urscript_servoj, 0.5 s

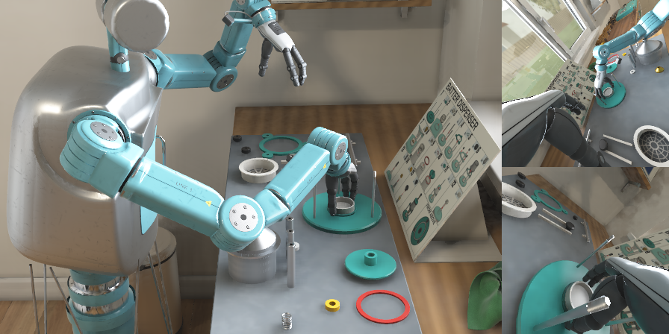R joints 70 7 -52 77 53 -71 -9, 591 43 42, 1 1 -100, 50 87 1, 69, tips 15 7 125, 21 92 127, 4 90 126. L joints 68 51 -6 120 87 -111 9, 452 288 271, 0 -1 -100, -77 64 -1, 96, tips 15 12 123, 21 -106 124, 4 -106 125. Torso joints 198. Base. Camera 448 -1413 865, -4 89 -45, 100 3 -3
servoj([1.2189, 0.1163, -0.9103, 1.3374, 0.9267, -1.2463, -0.1601]) # right
rq_move(72) # right
set_thumb([0.015, 0.007, 0.125]) # right
set_index([0.021, 0.092, 0.127]) # right
set_middle([0.004, 0.090, 0.126]) # right
servoj([1.1910, 0.8854, -0.1066, 2.0916, 1.5104, -1.9417, 0.1655]) # left
rq_move(0) # left
set_thumb([0.015, 0.012, 0.123]) # left
set_index([0.021, -0.106, 0.124]) # left
set_middle([0.004, -0.106, 0.125]) # left
set_torso([0.198])
set_base([0.000, 0.000, 0.0000])

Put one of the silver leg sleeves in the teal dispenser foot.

servoj([1.2501, 0.1149, -0.8967, 1.3539, 0.9404, -1.2859, -0.1428]) # right
rq_move(54) # right
set_thumb([0.015, 0.001, 0.125]) # right
set_index([0.021, 0.092, 0.125]) # right
set_middle([0.004, 0.092, 0.126]) # right
set_base([0.000, 0.000, 0.0001])
